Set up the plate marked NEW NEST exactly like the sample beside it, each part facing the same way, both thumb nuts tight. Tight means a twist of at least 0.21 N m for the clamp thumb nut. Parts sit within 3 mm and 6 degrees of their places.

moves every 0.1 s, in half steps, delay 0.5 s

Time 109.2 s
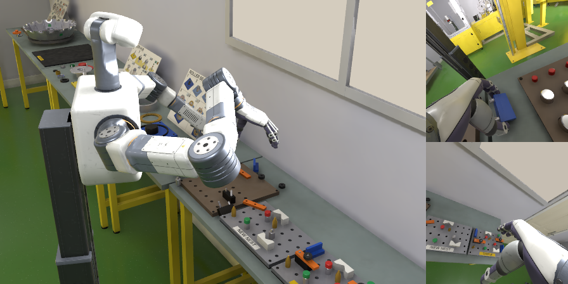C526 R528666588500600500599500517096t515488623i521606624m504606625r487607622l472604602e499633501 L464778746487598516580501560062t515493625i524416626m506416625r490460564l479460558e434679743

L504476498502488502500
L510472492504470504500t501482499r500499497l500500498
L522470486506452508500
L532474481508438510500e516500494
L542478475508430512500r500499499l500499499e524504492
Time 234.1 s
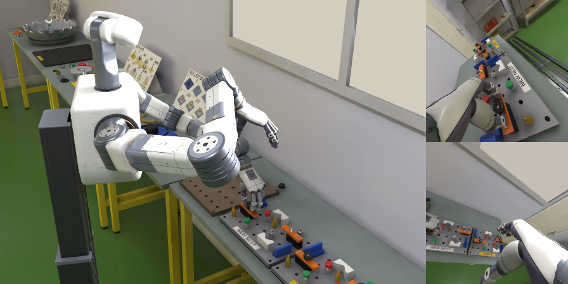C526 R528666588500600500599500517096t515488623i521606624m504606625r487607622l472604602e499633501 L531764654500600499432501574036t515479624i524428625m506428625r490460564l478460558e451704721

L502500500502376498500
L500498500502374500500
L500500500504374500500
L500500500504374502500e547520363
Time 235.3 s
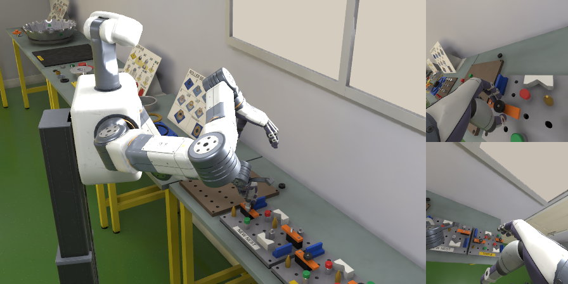C526 R528666588500600500599500517096t515488623i521606624m504606625r487607622l472604602e499633501 L532764654501600501485501401030t515476624i524431625m506431625r490460566l478461560e454727666

Lt500494498i499502499m500503499r500500499l500500499
Lt500493498i499503499r500500497l501500497
Lt500495499
L500500500500520500500t500494499i499504499m500503499r500500497l501499497
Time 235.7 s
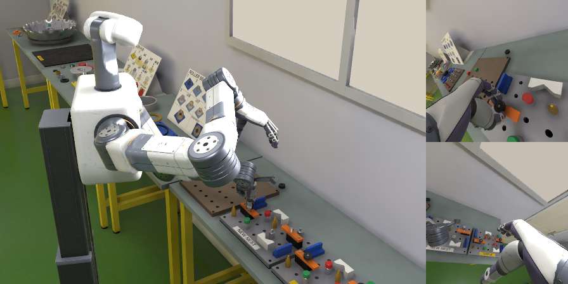C526 R527666588500600500599500517096t515488623i521606624m504606625r487607622l472604602e499633501 L531764654500600501487501401023t515473624i524435625m506434625r490460566l478461560e455727666

L500500500500564498500t500492498i499505499m500504499r500500497l501499497e473508567
L500500500500604498500r500500497
L500500502500624500500t501491498i500506499m500505499r500500497l500500498
L500500502500626500500t501490497m500506498r500500497l500500498e455484633
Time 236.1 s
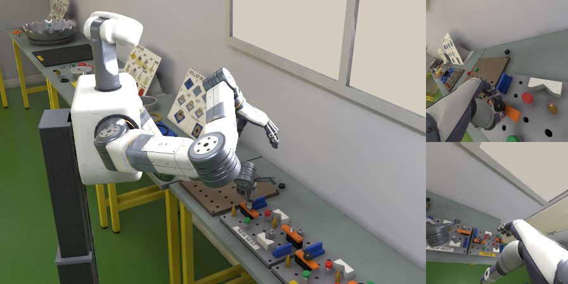C526 R528666588500600500599500517096t515488623i521606624m504606625r487607622l472604602e499633501 L531764654500600501487501401022t515471624i524434625m506434625r490460564l479461558e455727666

L500502500498626500500t501488497i499506498l500500498
L502502498498624500500t501487496i499506498r500499498l500499498
L502500498498626500500e492432626
L500500498498622500500r500499499l500499499
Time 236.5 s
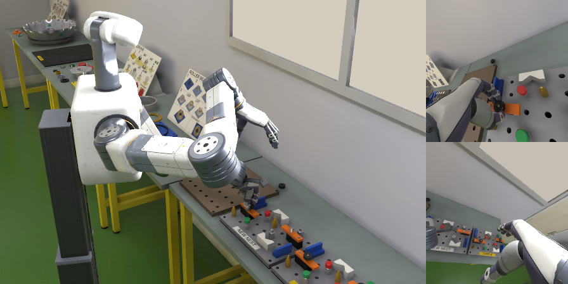C526 R528666588500600500599500517096t515488623i521606624m504606625r487607622l472604602e499633501 L532764654501600502445502416021t515471624i523435625m506435625r490460561l479460555e450728676

L500500500496618500500t503487497r499499499l500499499
L500502498496610502500
L502500500498604500500
L502500498498596500500r500498499
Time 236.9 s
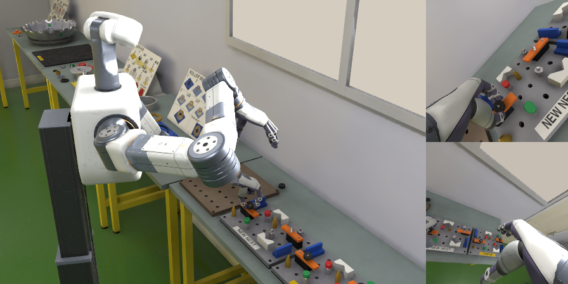C526 R527666588500600500599500517096t515488623i521606624m504606625r487607622l472604602e499633501 L531764654501600501400501494020t514471624i524436625m506435625r490459558l479459552e443720707

L502500498498592500500
L500500498498594502500
L500500496498598502500
L500500496498606502500
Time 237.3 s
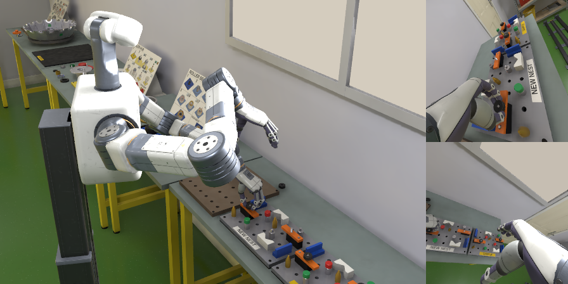C526 R527666588500600500599500517096t515488623i521606624m504606625r487607622l472604602e499633501 L531764654501600500423501564020t515471624i524436625m506436624r490459557l478458551e450705721

L500500496498616500500e583486432
L498500496498624500500
L498500496498622500500t500488497i499505499
L498498496500588502500t500495499i500502500m500502500
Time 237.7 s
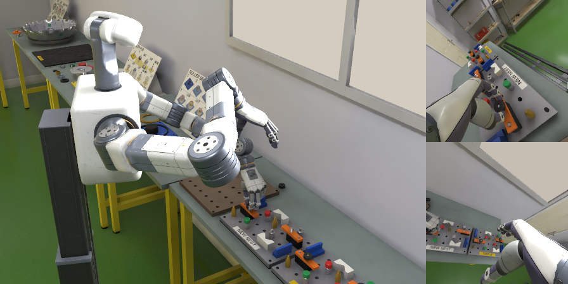C526 R528666588500600500599500517096t515488623i521606624m504606625r487607622l472604602e499633501 L532764655500600499474501597020t516471624i524436625m506436625r490457556l478458551e460699719

L498498496500540502500t500501500i500499500m500499500
L498500498502502502500t500502500i500497500m500497500
L498500500502484500500t499504500i500495500m500495500
L500502500502450500500t498505500i500494500m500494500r500502503l500500502e469508541
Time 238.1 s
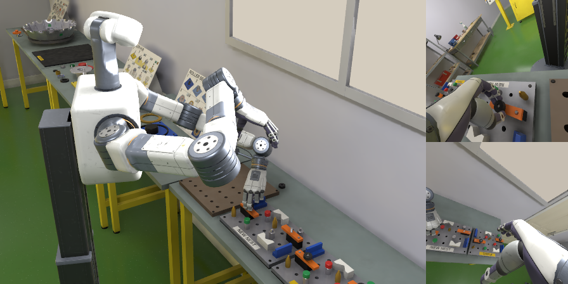C526 R528666588500600500599500517096t515488623i521606624m504606625r487607622l472604602e499633501 L532764654500600498549502587021t516471624i524436625m506436624r490457556l478458551e476696705

L500502500500414500500t498505499m500495500r500503504l500501503
L500502502500386500500t499502500r500502507l501502506
L498500504500376500500
L498500504500380500500i500499500r500500504l500500503
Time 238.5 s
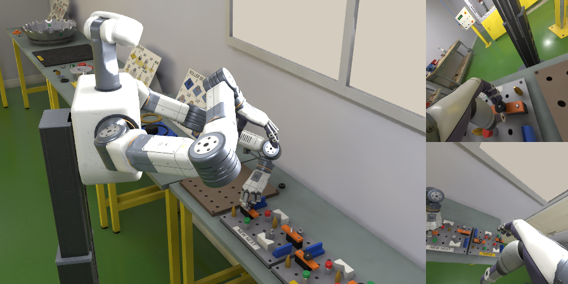C526 R528666588500600500599500517096t515488623i521606624m504606625r487607622l472604602e499633501 L532764654499600498561502579028t517475625i524433625m506433625r490457556l478458551e479695701

L498500500500388498500r500500502l500500502e421516550
L500498496498394498500r500500502l500500502e420542520
L500498496498396498500r500500502e416568492
L500500498500394498500
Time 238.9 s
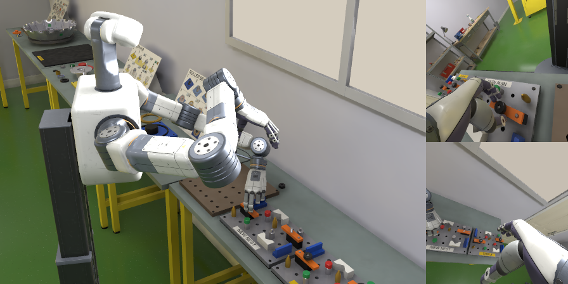C526 R528666588500600500599500517096t515488623i521606624m504606625r487607622l472604602e499633501 L532764654499600499511501599036t515479624i524428625m506428625r490460562l479460556e470698711

L500498500502390498500l500501501e437576453
L502498500502386498500
L502498502502378498500
L504498502502374498500
